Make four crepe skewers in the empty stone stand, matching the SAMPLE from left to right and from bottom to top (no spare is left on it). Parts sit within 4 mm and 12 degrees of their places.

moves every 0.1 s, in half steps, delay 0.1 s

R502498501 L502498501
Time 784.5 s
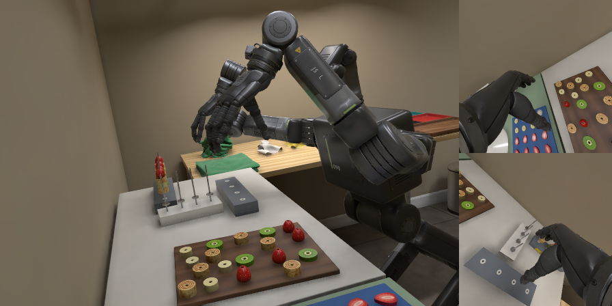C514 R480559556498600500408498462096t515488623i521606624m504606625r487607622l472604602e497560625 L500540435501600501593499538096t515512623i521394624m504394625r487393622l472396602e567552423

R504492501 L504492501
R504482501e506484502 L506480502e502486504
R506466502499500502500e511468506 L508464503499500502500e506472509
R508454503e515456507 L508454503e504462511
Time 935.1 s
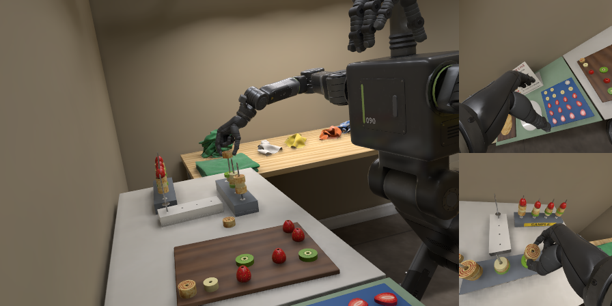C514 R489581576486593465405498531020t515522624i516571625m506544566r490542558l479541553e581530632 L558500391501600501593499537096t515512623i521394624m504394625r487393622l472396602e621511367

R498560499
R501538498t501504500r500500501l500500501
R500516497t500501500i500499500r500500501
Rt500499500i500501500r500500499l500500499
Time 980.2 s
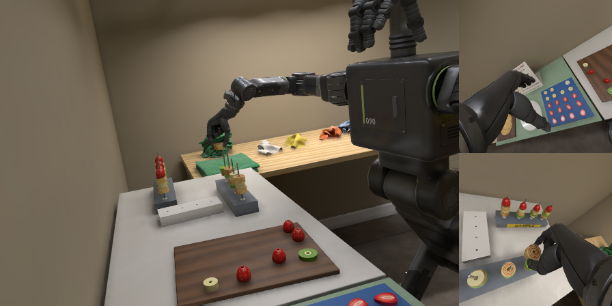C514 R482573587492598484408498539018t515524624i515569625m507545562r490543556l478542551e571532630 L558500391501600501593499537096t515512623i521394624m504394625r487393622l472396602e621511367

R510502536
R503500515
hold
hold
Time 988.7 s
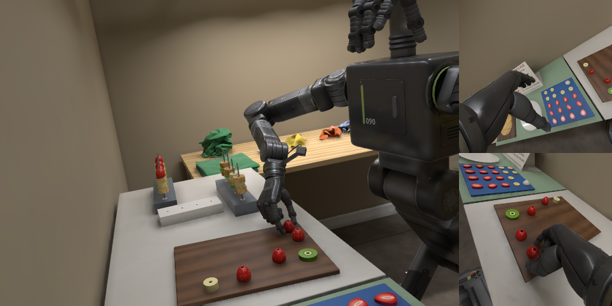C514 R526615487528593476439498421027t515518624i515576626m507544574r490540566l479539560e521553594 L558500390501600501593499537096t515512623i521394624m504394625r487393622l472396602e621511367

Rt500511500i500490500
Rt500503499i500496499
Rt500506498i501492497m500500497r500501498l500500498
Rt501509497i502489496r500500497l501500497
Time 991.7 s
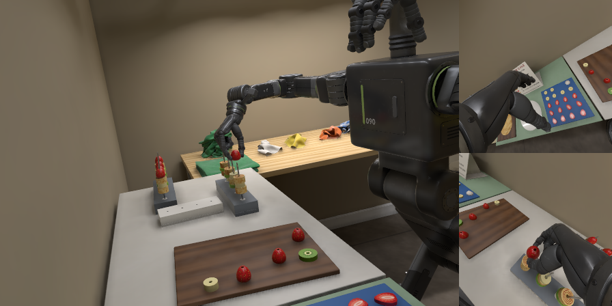C514 R496574540518593467415497447016t515525624i516567625m507545563r490543556l478542551e558532627 L558500391501600501593499537096t515512623i521394624m504394625r487393622l472396602e621511367

R501508498
R503510500
R503510500
R500512500
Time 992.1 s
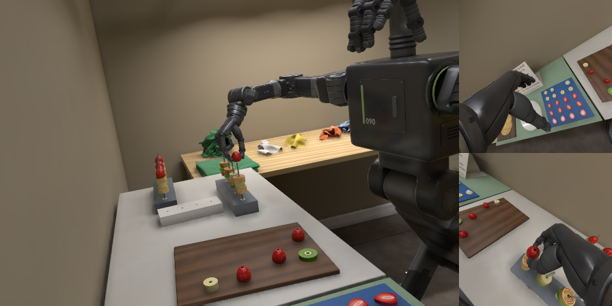C514 R496575540518593467415497447016t515525624i516567625m507545563r490543556l478542551e558532627 L558500391501600501593499537096t515512623i521394624m504394625r487393622l472396602e621511367

R500510500
hold
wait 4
R500498497
R498498496
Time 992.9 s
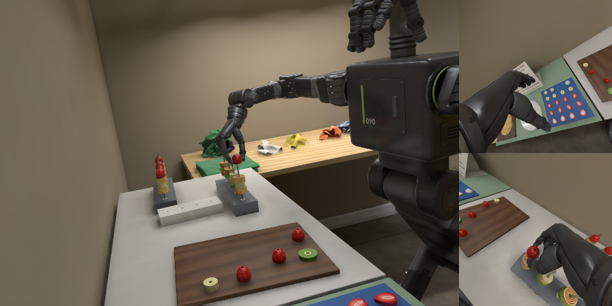C514 R496577541518593467415497447016t515525624i516567625m507545563r490543556l478542551e558532627 L558500391501600501593499537096t515512623i521394624m504394625r487393622l472396602e621511367

hold
hold
hold
R504524501
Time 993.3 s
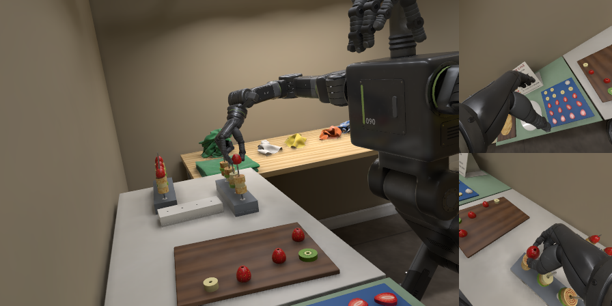C514 R496577540518593467415497447016t515525624i516567625m507545563r490543556l478542551e558532627 L558500391501600501593499537096t515512623i521394624m504394625r487393622l472396602e621511367

R508546503
R508548503
R504536501t501508498i501492498
R501522498t500503500i500497500
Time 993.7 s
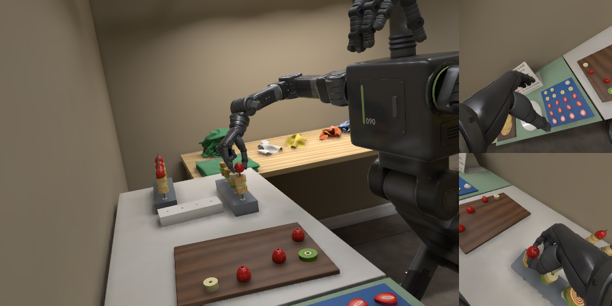C514 R497586541518593467415497447016t515525624i516567625m507545563r490543556l478542551e559532627 L558500391501600501593499537096t515512623i521394624m504394625r487393622l472396602e621511367

Rt500499500i500501500
R498500499t500499500i500501500
Rt500498500i500502500
Rt500498500i500502500
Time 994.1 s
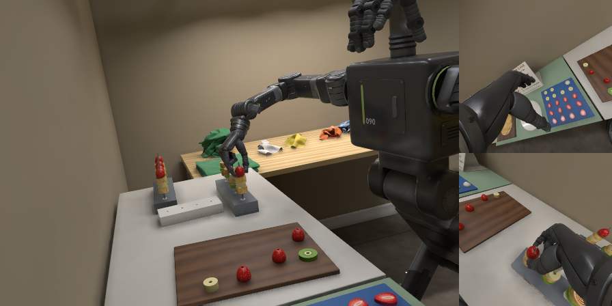C514 R497588541518593467415497447019t515523624i515569625m507545563r490543556l478542551e558532627 L558500391501600501593499537096t515512623i521394624m504394625r487393622l472396602e621511367

Rt500495500i500505500m500499502r500499501l500499501
Ri500505500m500499506r500499502l500500503
Rm500498507r500498506l500498505
Rm499499507r500499504l500499503
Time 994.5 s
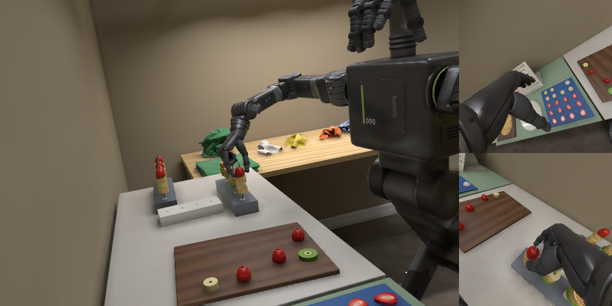C514 R497588541518593467415497447025t515519624i515574626m507544567r490542558l478541553e558532627 L558500391501600501593499537096t515512623i521394624m504394625r487393622l472396602e621511367

Rm499500505r500499507l501498504
Rm500501504r500499505
Rr500499503l501499503
Rr500500501
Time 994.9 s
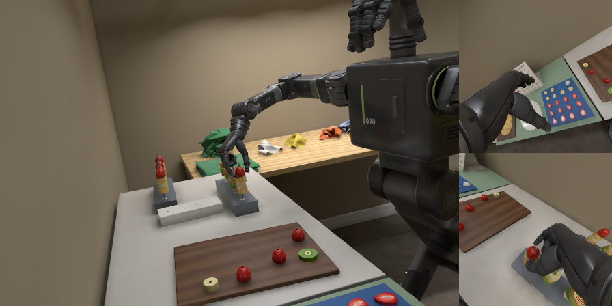C514 R497588541518593467415497447026t515518624i515575626m506544573r490540565l479539558e558532627 L558500391501600501593499537096t515512623i521394624m504394625r487393622l472396602e621511367

Rr500500501
R500496500
R500476500
R502454497
R509434482500498500500
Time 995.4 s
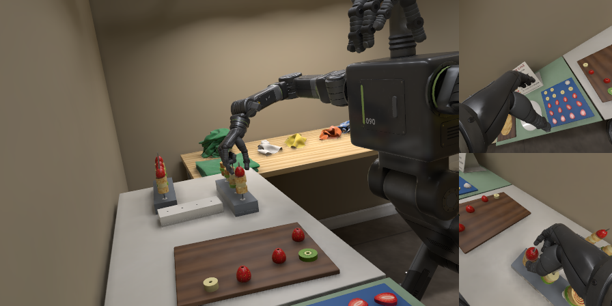C514 R497586541518593467415497447026t515518624i515575626m507544574r490540566l479539559e559532627 L558500391501600501593499537096t515512623i521394624m504394625r487393622l472396602e621511367

R515426464500496500500
R529454436501490498500
R537490415501488498500
R542516406500486500500
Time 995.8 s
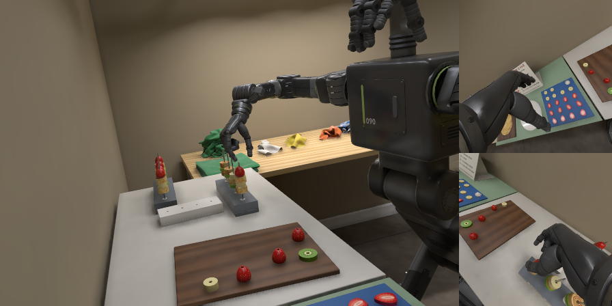C514 R501573533519593468417498444026t515518624i515575626m507544574r490540566l479539559e555532625 L558500391501600501593499537096t515512623i521394624m504394625r487393622l472396602e621511367

R542530409500486500500e436506466 Le500500500
R542538412500486500500e432504458
R542540412500488500500
R542548412498488499500
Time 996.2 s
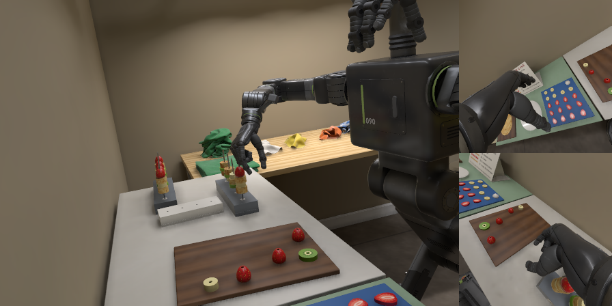C514 R510579514522593471424498436026t515518624i515575626m507544574r490540566l479539559e541533618 L558500391501600501593499537096t515512623i521394624m504394625r487393622l472396602e621511367

R541550413497488500500
R539550416499488502500
R539552416500488500500
R538552421500488500500
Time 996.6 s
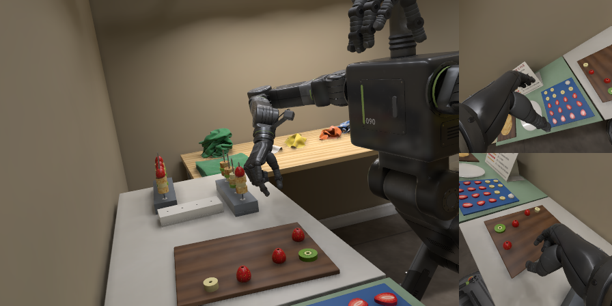C514 R519590495525593472430498429026t515518624i515575626m507544574r490540566l479539559e525539604 L558500391501600501593499537096t515512623i521394624m504394625r487393622l472396602e621511367

R536550424500488500500
R531544433499490502500
R527536445499494502500
R521526463500496500500e484520455
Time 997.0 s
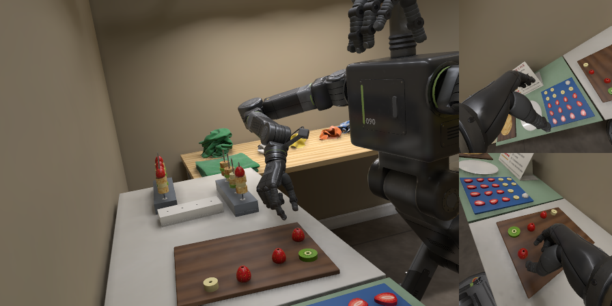C514 R527602477528593475437498423026t515518624i515575626m507544574r490540566l479539559e516549587 L558501390501600501593499537096t515512623i521394624m504394625r487393622l472396602e621511367

R514516478500496500500
R507508490
hold
hold
